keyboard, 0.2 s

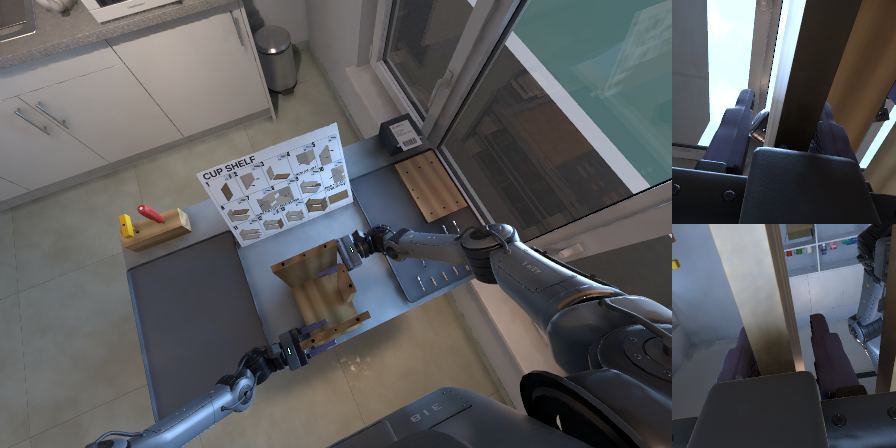R -52 840 160, -91 0 -41, 41 0 -91, 42. L -23 840 -22, 91 0 41, -41 0 91, 47. Base. Camera 965, 0 94 33, 100 0 0

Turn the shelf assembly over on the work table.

R> a3 s2
